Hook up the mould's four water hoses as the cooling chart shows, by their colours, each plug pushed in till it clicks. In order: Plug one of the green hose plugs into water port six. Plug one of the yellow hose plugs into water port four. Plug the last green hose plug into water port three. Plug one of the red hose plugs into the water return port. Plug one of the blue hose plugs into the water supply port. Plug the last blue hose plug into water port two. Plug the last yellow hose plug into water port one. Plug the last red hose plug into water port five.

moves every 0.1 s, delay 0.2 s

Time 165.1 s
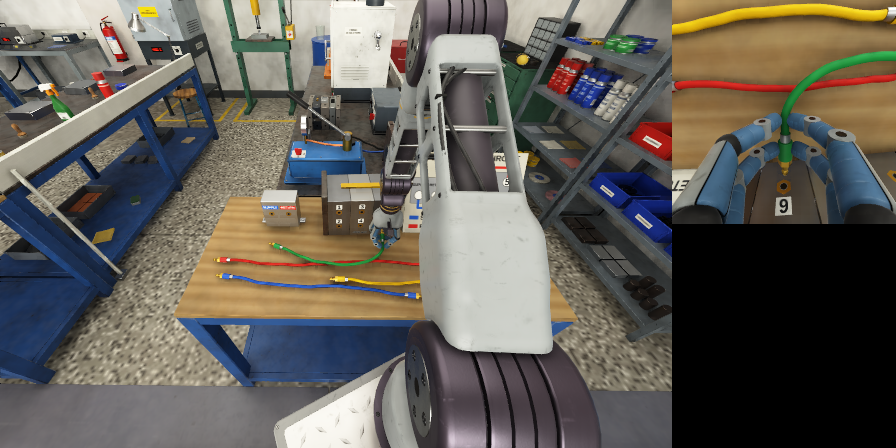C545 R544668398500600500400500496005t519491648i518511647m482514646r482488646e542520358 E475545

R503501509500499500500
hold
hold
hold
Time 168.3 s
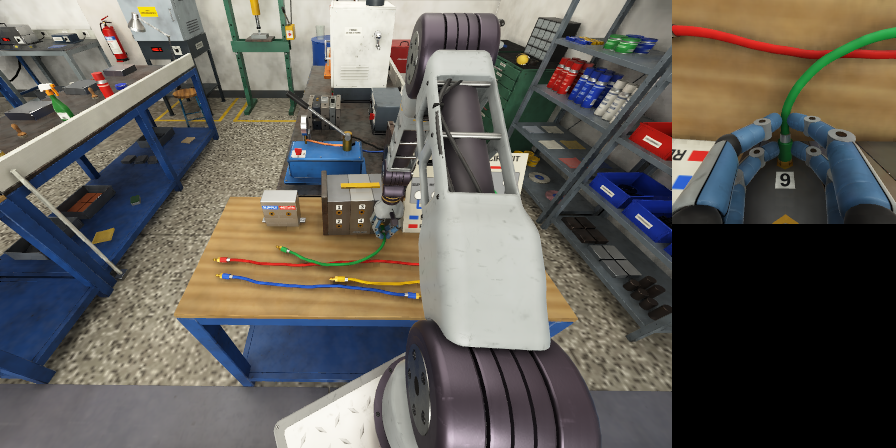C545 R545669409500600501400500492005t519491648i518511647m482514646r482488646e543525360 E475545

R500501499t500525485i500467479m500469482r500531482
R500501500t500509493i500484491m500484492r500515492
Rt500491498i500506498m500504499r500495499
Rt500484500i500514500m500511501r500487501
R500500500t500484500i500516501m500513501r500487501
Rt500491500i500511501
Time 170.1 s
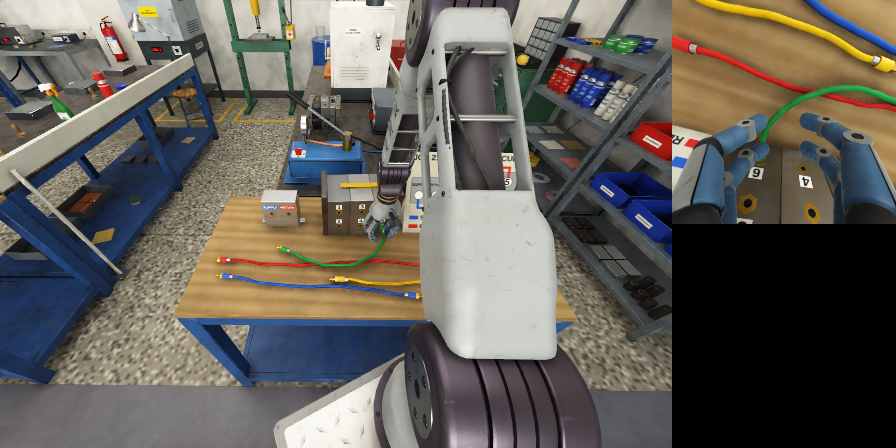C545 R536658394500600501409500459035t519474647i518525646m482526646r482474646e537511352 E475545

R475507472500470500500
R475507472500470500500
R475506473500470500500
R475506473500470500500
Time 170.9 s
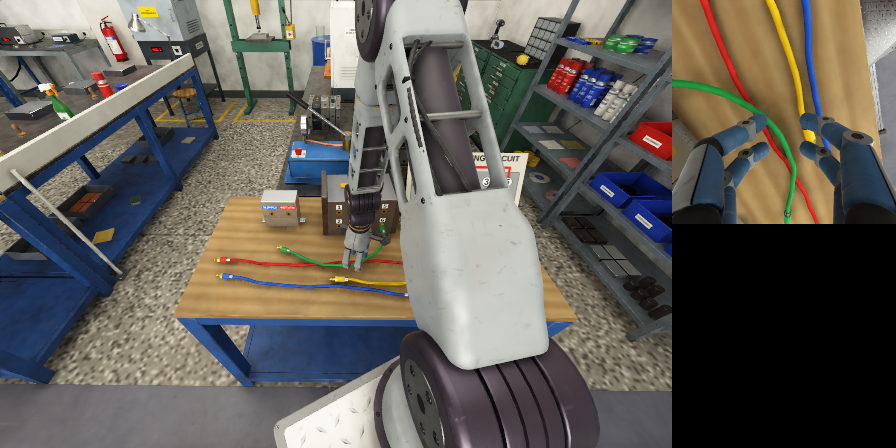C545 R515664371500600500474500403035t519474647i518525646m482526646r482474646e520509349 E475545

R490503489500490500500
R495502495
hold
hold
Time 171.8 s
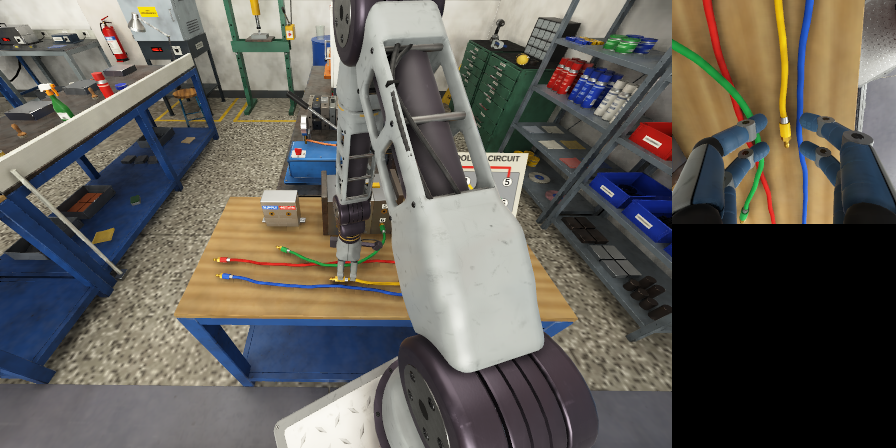C545 R511665366500600500490500401035t519474647i518525646m482526646r482474646e516510348 E475545

R500520501500495500500i500496500m500496500
R500523501i500496500m500496500
R501523500500498500500t500504499i500494499m500494499r500506499
R501517501t500501500i500499500m500499500r500501500
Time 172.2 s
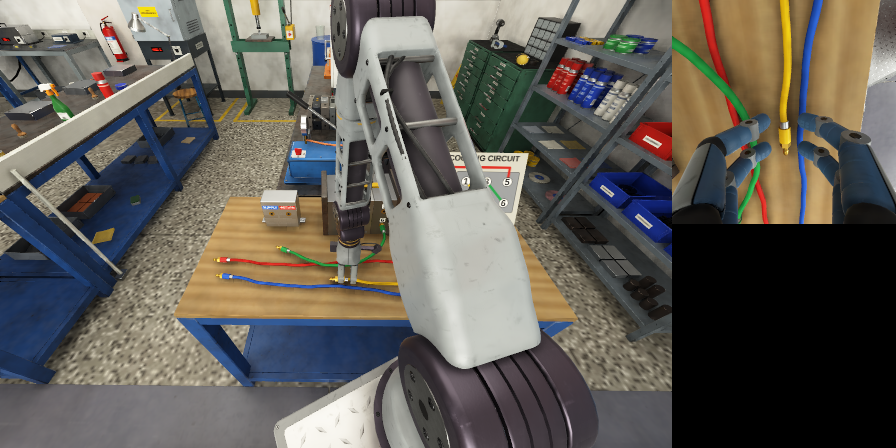C545 R511672366500600500495500400027t519479647i518522646m482523646r482478646e514517353 E475545

R500510501m500500501
R500505500
Rt500503500i500497500m500498501r500503500
Rt500505500m500497501r500504500
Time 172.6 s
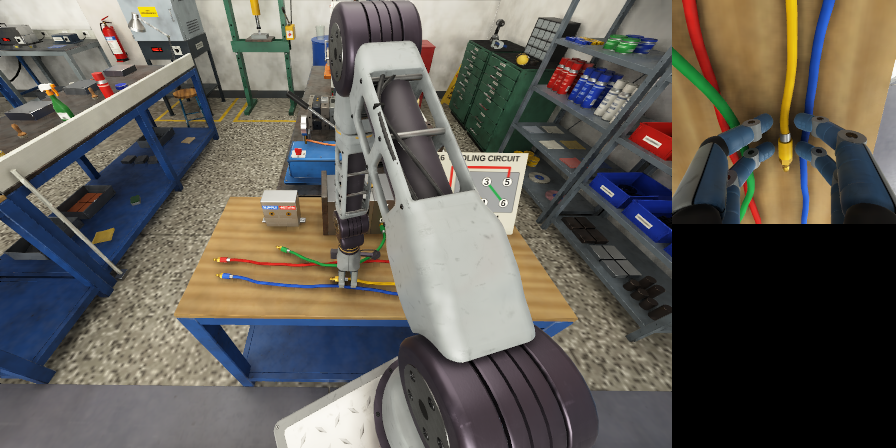C545 R511678367500600500497500400024t519480646i518520646m482520646r482480646e514522356 E475545

Ri500496500r500504500
Rt500504500i500496500m500503501r500504500
Rt500505500i500496500r500504500
Ri500496500r500504500
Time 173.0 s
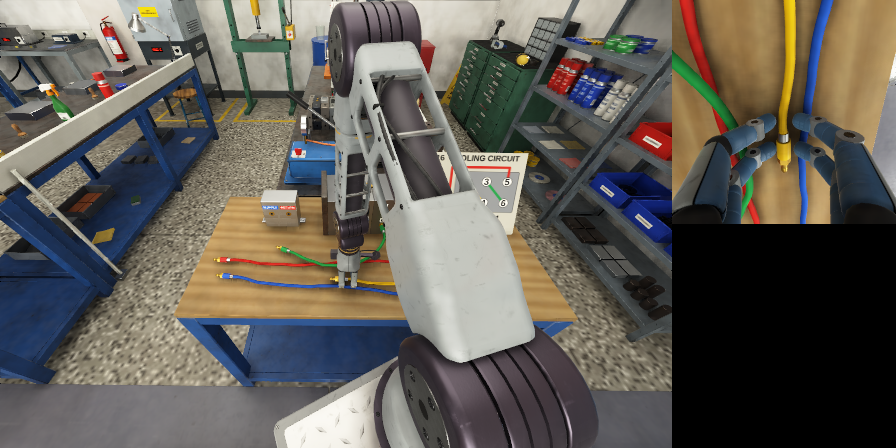C545 R511678366500600500497500400015t519485646i518516646m482519645r482484646e514522356 E475545

Rt500505500i500496500m500504502r500504500
Rt500505500i500496500r500504500
Rt500505500i500496500r500505500
Rt500506500i500495500r500505500
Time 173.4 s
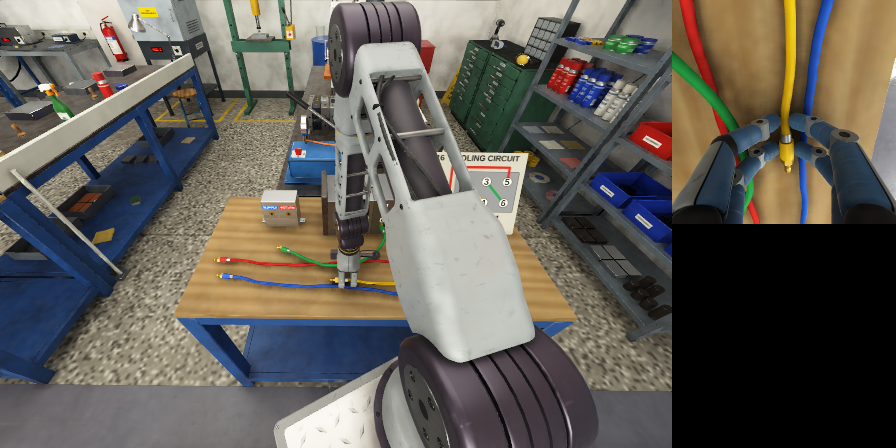C545 R511678366500600500497500400007t519490647i518513646m482520644r482488646e514522356 E475545

Rt500507499i500494499r500499500
R500503501t500503499i500497499r500501500
Rt500513493i500482492m500489497r500516493
Rt500522487i500469483m500475491r500529484
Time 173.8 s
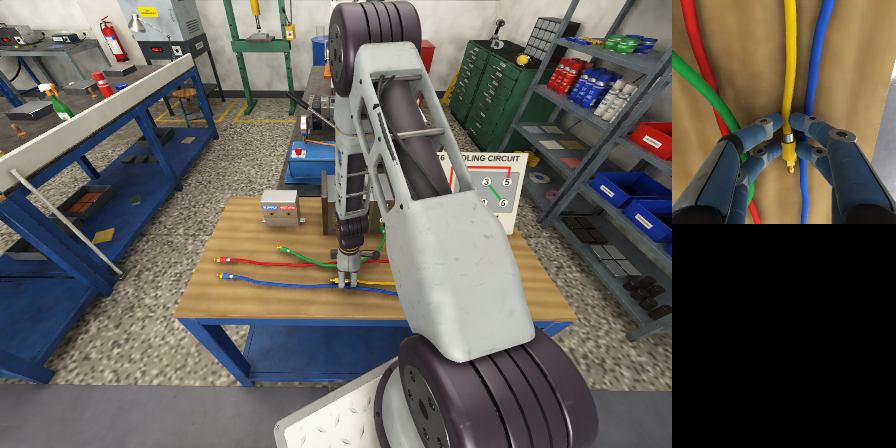C545 R511678366500600500497500400005t519492648i518513648m482520645r482490647e514522356 E475545

Rt500528482i500461475m500466484r500536476
Rr500534477
hold
Rt500524486i500466480m500472488r500528482
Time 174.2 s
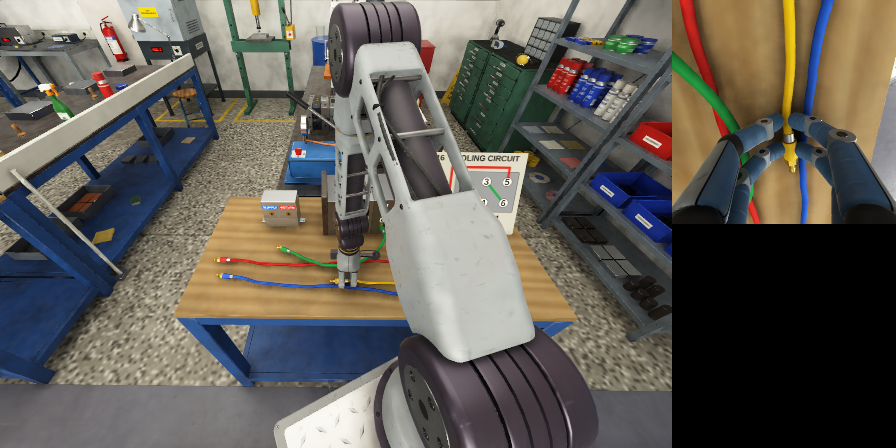C545 R511678366500600500497500400003t519493647i518512647m482520644r482494646e514522356 E475545

Rt500520489i500472485m500478492r500522487
Rt500516493i500478490m500484496r500516492
Rt500511495i500484494m500491499r500510496
Rt500509496i500488496m500495500r500506497
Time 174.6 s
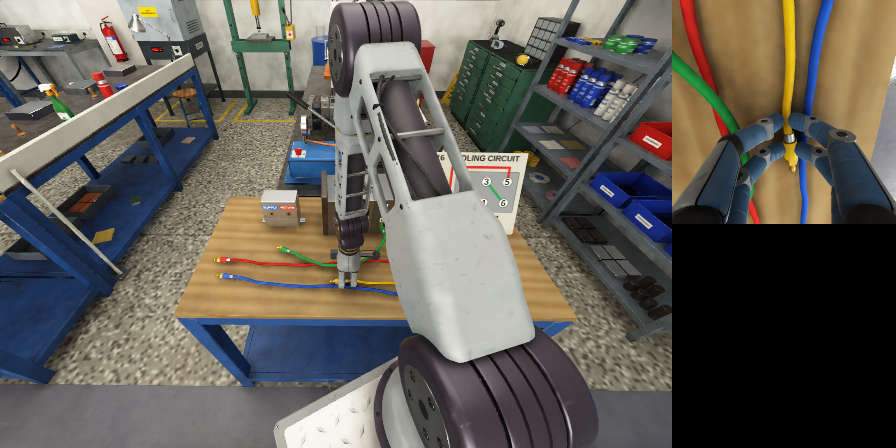C545 R511678366500600500497500400004t519493647i518512647m482520644r482494646e514522356 E475545

Rr500507497
R500502501t500509496
hold
hold
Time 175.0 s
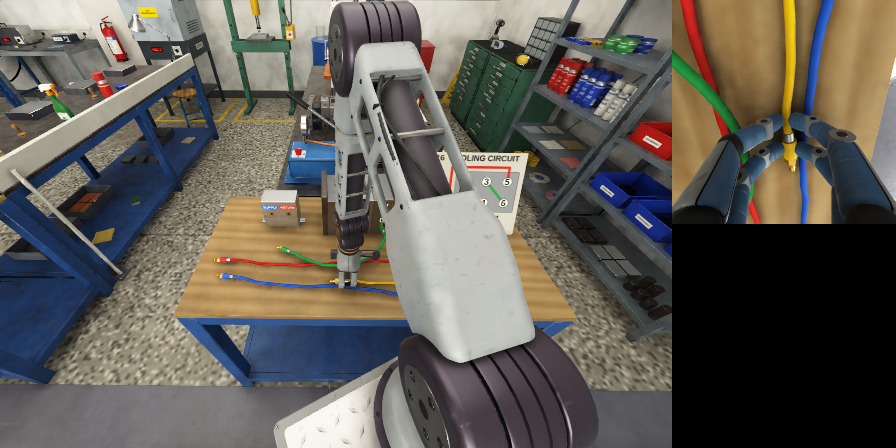C545 R511678366500600500497500400005t519492648i518513648m482520645r482493646e514521355 E475545

hold
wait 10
R500501502
R500500504
R500500507m500494499
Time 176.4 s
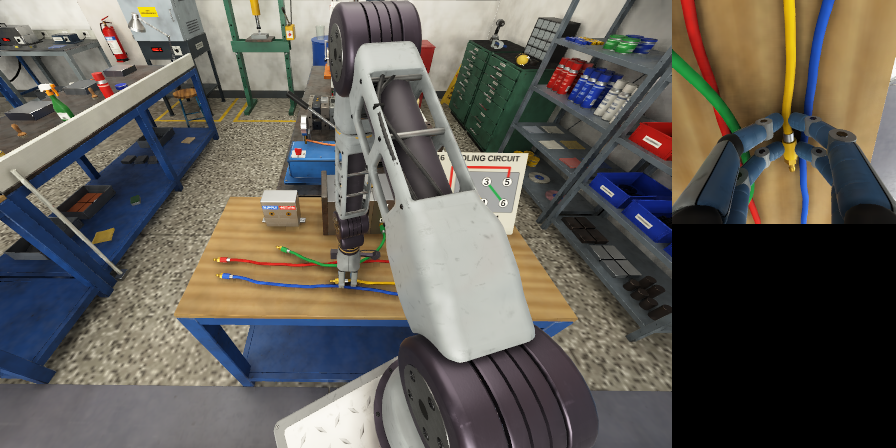C545 R511678366500600500497500400005t519492648i518513648m482520645r482493646e514521355 E475545

R500501509t500509496
R502501506t500505497i500491496m500493499r500503498
R503502503t500497498i500498498m500494500r500496500
R502503501t500493499i500503499m500495501r500491501
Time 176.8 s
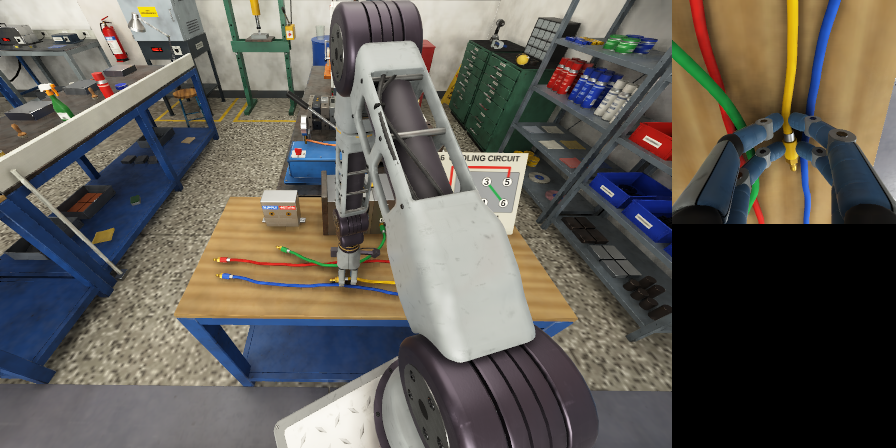C545 R511678369500600500497500400005t519492648i518513648m482521646r482494646e515521356 E475545

R501504501t500493499m500495501r500491501
Rt500505500i500496500m500502501r500499500
Rt500505500i500496500r500501500
Rt500505500i500495500r500501500
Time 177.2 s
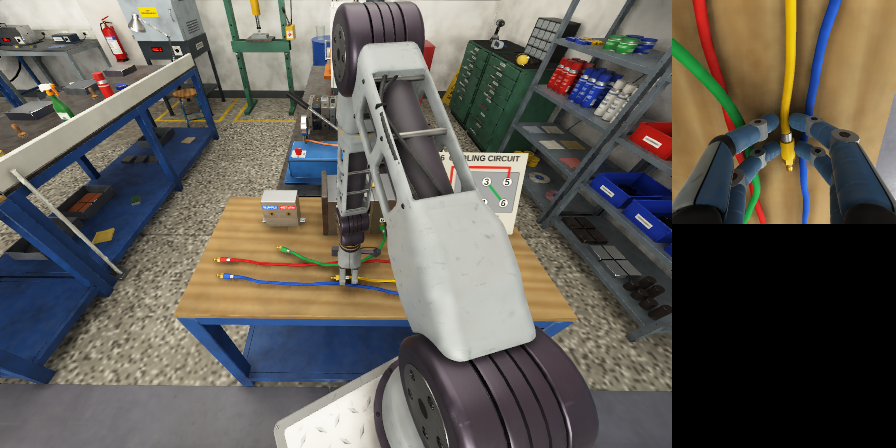C545 R512678369500600500497500400011t519487647i518514646m482519646r482486647e515522356 E475545

Rt500505500i500495500m500502501r500499500
Rt500506500i500494500
Rt500507499i500493499
Rt500503498i500494498m500502501
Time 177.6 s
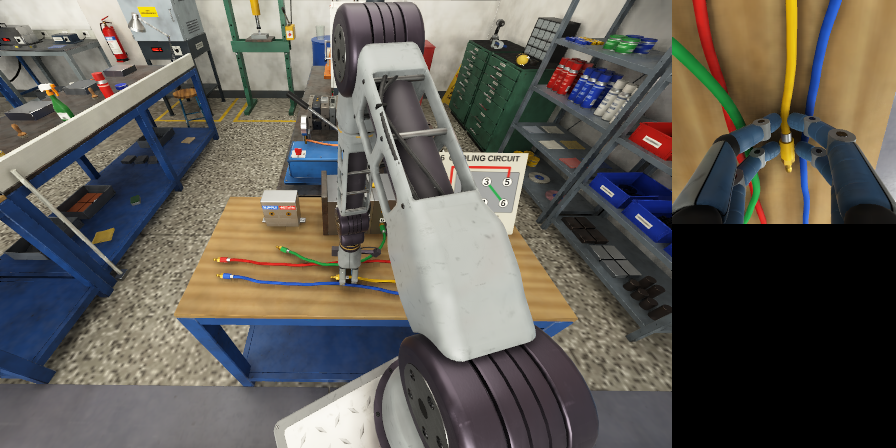C545 R512678369500600500496500400005t519491648i518512648m482521645r482487646e515522356 E475545

Rt500513494i500482492m500488497r500514495
Rt500523487i500469482m500475490r500527486
R500503501t500530482i500461474m500465483r500533479
hold
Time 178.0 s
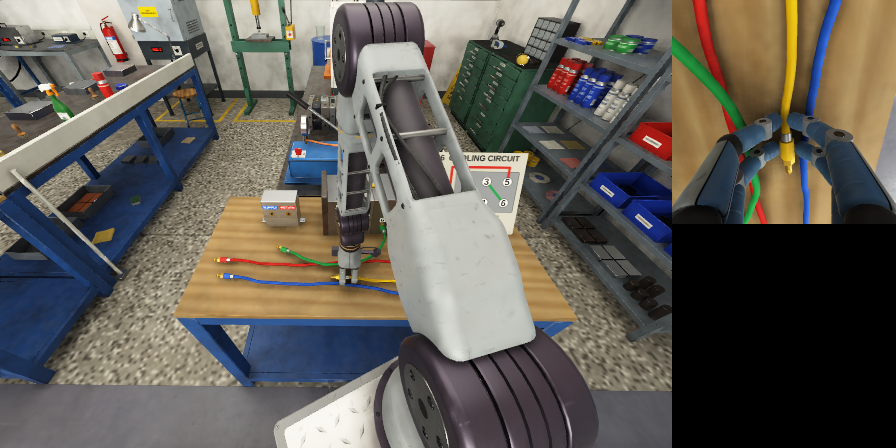C545 R512678369500600500496500400003t519492648i518511648m482520645r482492645e515522356 E475545

Rm500467484r500529482
Rt500524486i500467480m500474489r500523487
Rt500520489i500472485m500480492r500517491
R500503501t500518491i500475487m500482494r500515493
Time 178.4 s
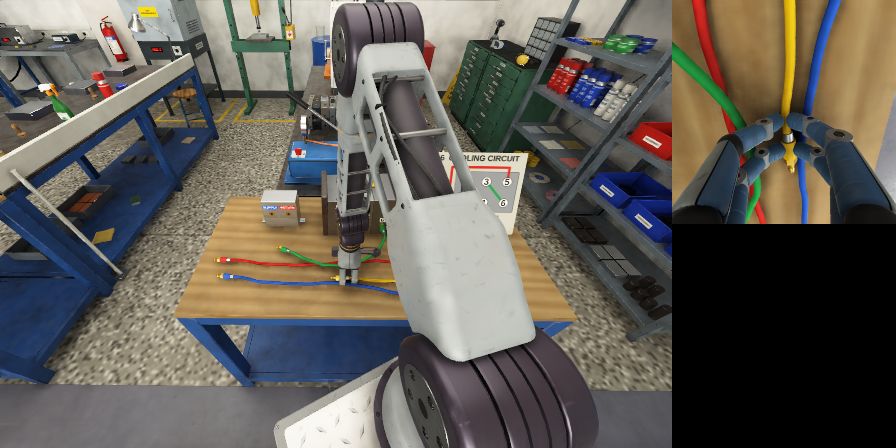C545 R512678369500600500497500400002t519492648i518510647m482518644r482494644e515522356 E475545

R500503500t500507495i500487493m500489498r500504498
R500503497t500500498i500497497m500492501r500498501
R500504494t500492499i500506499m500499502r500491502
R500504493t500488499i500510500m500504502r500488502
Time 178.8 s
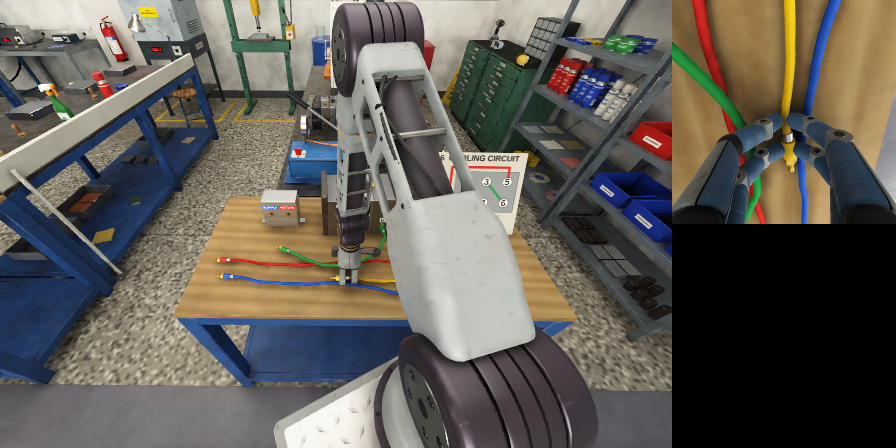C545 R512678368500600500497500400004t519491647i518511647m482517644r482492645e515522356 E475545

R500504493t500485499i500514500m500511502r500486501
R500501495t500485499i500515500m500518503r500484500
R500495497t500493500i500516501m500521504r500490500
R500492501t500503501i500501501m500506503r500504500
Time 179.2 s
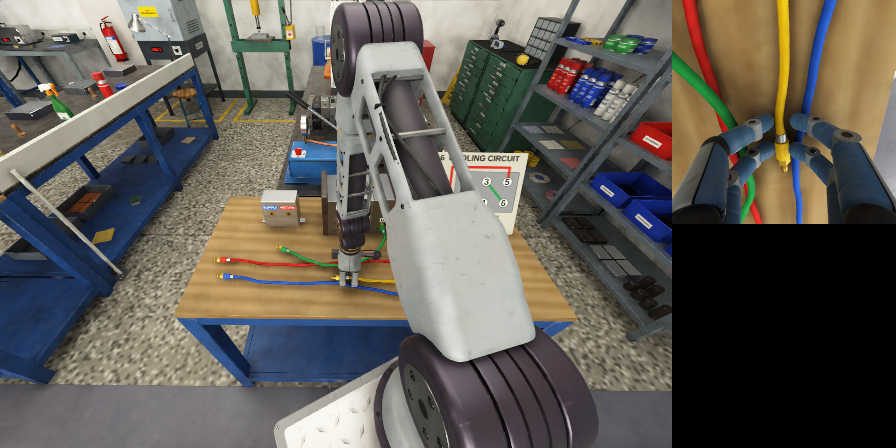C545 R512678366500600500496500400026t519476646i518518645m482514644r482477647e514521356 E475545

R500491505i500497501m500497501r500505500
R500492507m500494499r500505500
Rt500505500i500495500m500495500r500505500
Rt500505498i500493498m500493498r500507498
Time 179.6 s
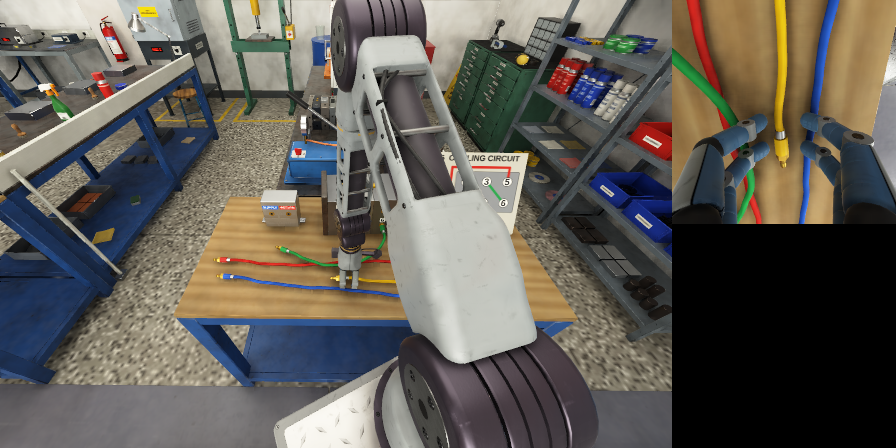C545 R512675367500600500497500400032t519476647i518524647m482524647r482476647e515518354 E475545

Rt500501500i500499500m500499500r500501500
Rt500501500i500499500m500499500r500501500
R500502500t500500501r500499501
R500506500500498500500
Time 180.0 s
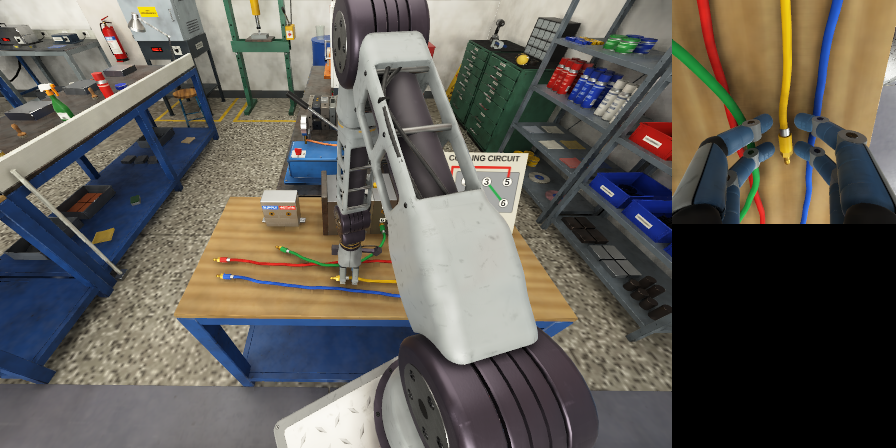C545 R512675367500600500497500400024t519480646i518520646m482519646r482480646e515518354 E475545

R500509500500497500500
R500510500500497500500
R500508500500497500500
R500505499
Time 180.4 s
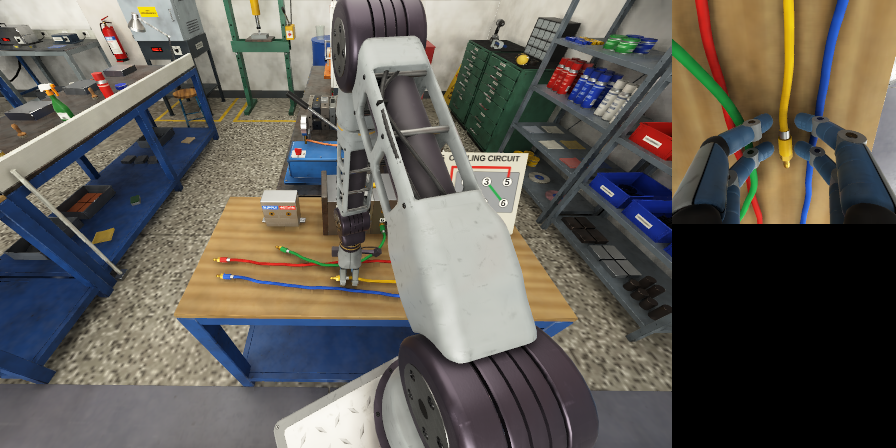C545 R512677367500600500499500400023t519480647i518520646m482519647r482480647e515521356 E475545

hold
R499500500
Rt500504500i500497500m500497500r500503500
Rt500506500i500495500m500495500r500505500
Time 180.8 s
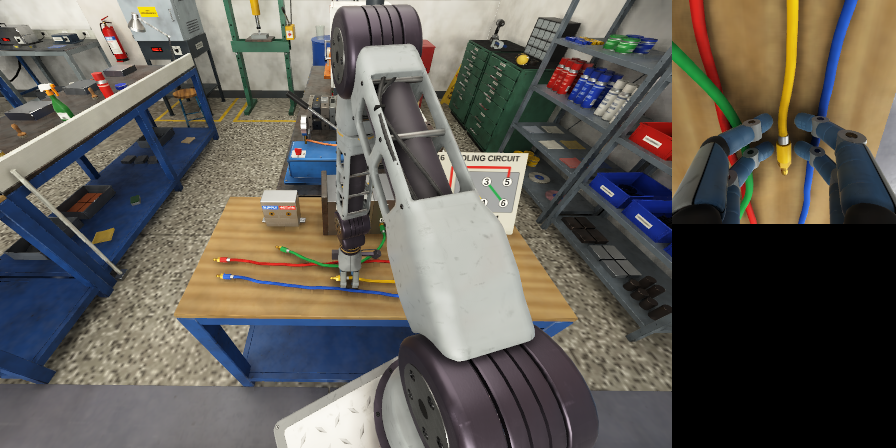C545 R512679367500600500502500400023t519480647i518520646m482519647r482480647e515522356 E475545

Rt500506500m500495500r500505500
Rt500506500i500495500m500495500r500505500
Rt500506500i500495500m500499500r500501500
Rt500506500
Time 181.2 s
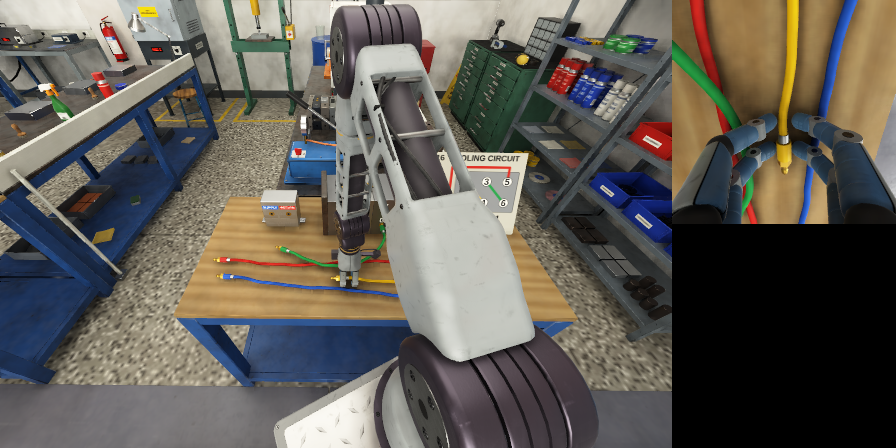C545 R512679367500600500502500400013t519487647i518515646m482516647r482484647e514522356 E475545

Rt500506499i500495500
Rt500507499i500494500
Rt500503499
Rt500508496i500491496m500491497r500508497
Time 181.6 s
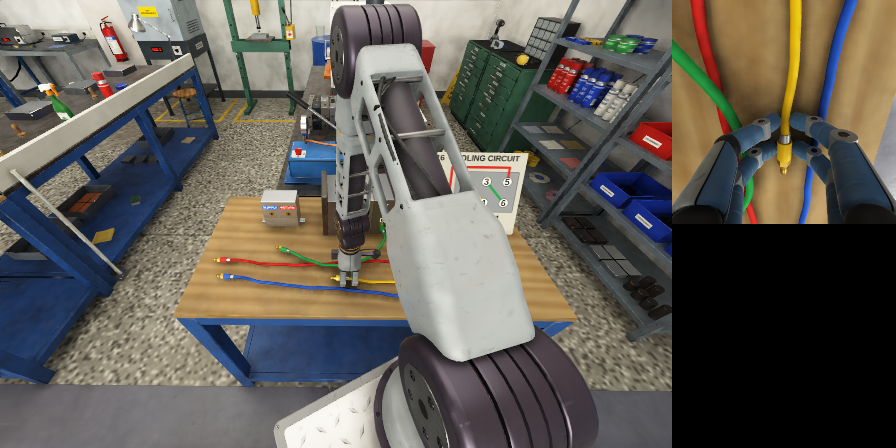C545 R512679367500600500502500400007t518490648i518513647m482516647r482484647e514522356 E475545

Rt500518491i500477488m500477490r500523490
Rt500527484i500466479m500466481r500534481
Rt500530483i500462476m500463478r500536479
hold
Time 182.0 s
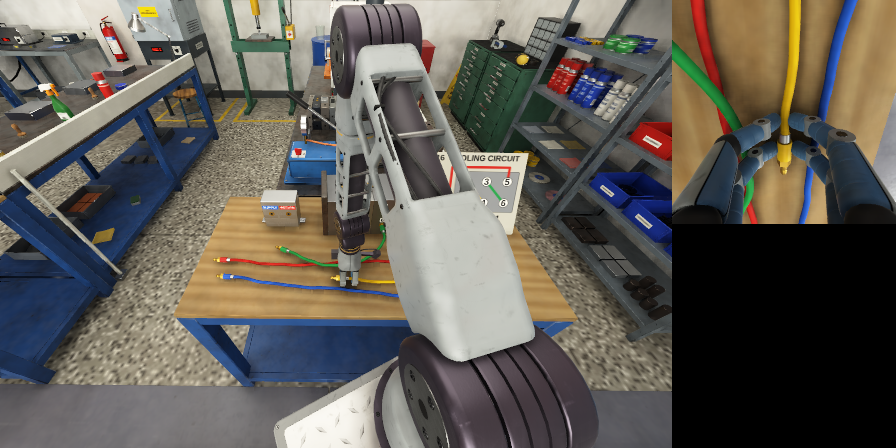C545 R512679367500600500501500400006t518490648i518512647m482515647r482486646e514522356 E475545

Rt500529483
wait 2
R500493500
R501486501500502500500
R502481505500510500500
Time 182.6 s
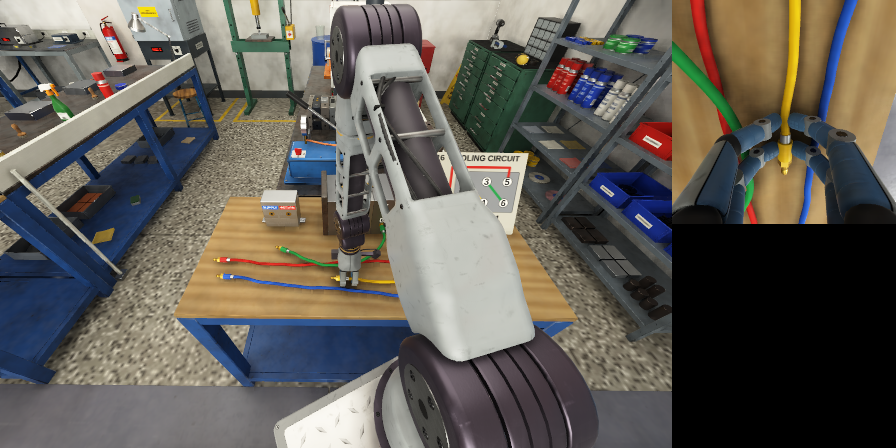C545 R512679367500600500502500400005t518491648i518512647m482514647r482487646e515521355 E475545

R504480509500518501500
R506482512500524501500
R508486516500528500500
R510490519500531500500
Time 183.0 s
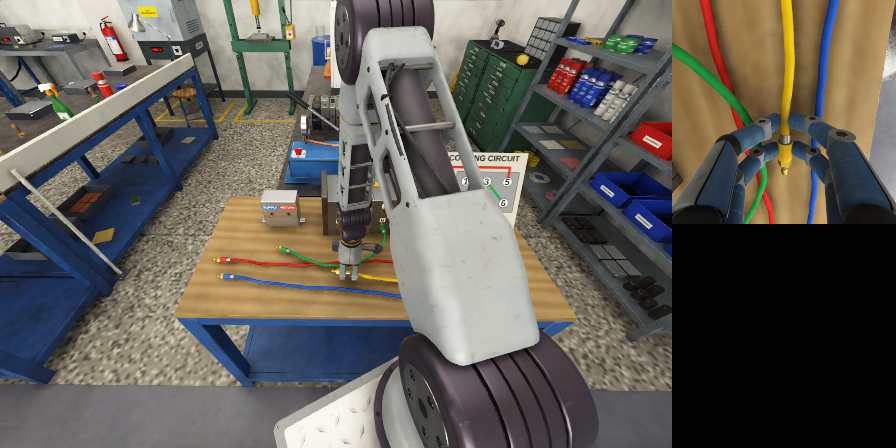C545 R513671370499600500483500401005t518491648i518512647m482514647r482487646e518515352 E475545

R511494521500531500500
R511498521499531500500
R511500521499531500500
R511500521500531500500
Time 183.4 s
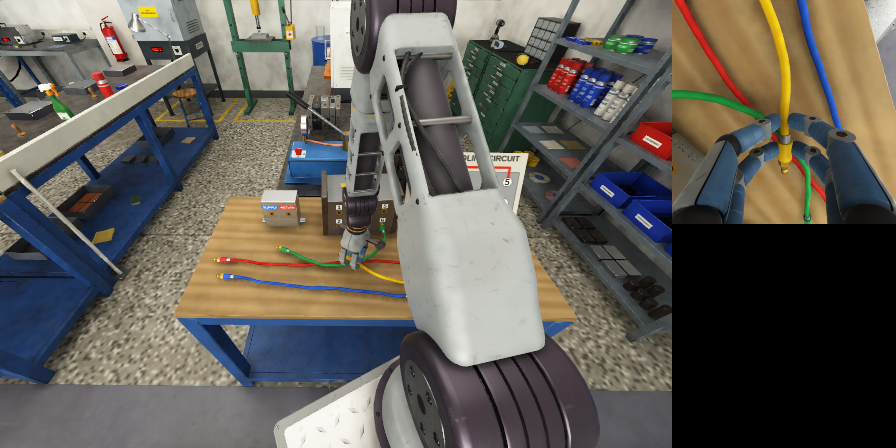C545 R517667378500600500441500419005t518491648i518512647m482514647r482487646e523514352 E475545

R511500521501531500500
R510501522500530500500
R510502522500530500500
R508503523500527499500
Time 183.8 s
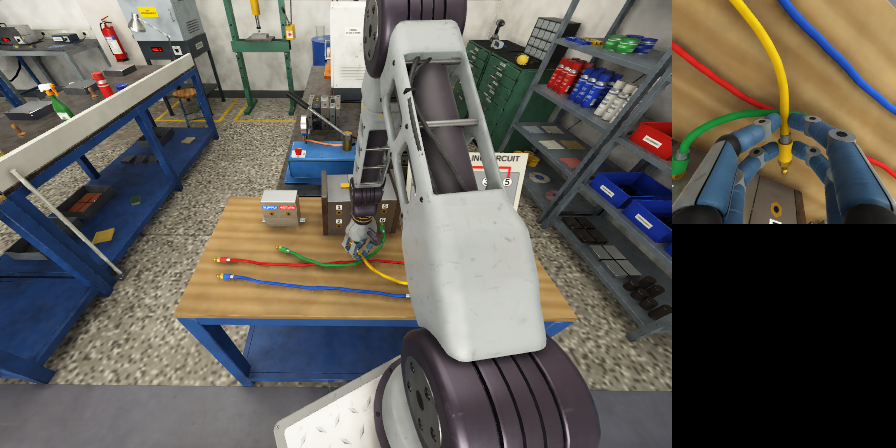C545 R522667387499600500411500454005t518491648i518512647m482514647r482487646e527516355 E475545

R507503522500522499500
R505504520500513500500
R503504515
R501502509
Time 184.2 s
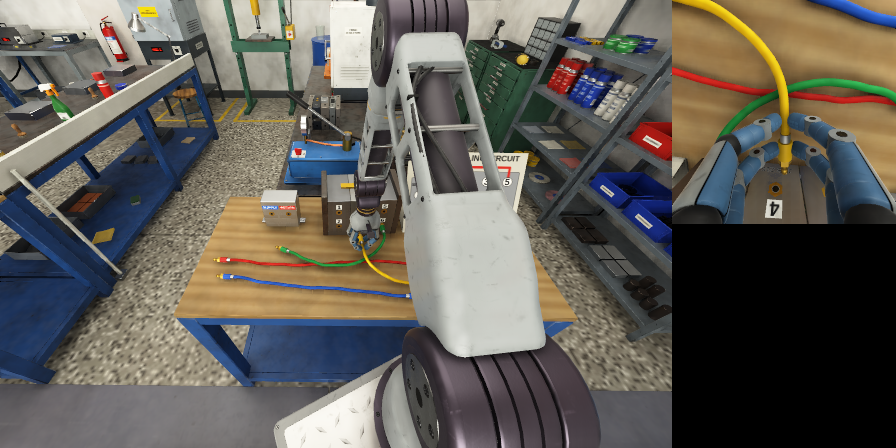C545 R525668397500600500401500489005t518491648i518512647m482514647r482487646e529521358 E475545

R500501503501500500500
hold
hold
R499498504
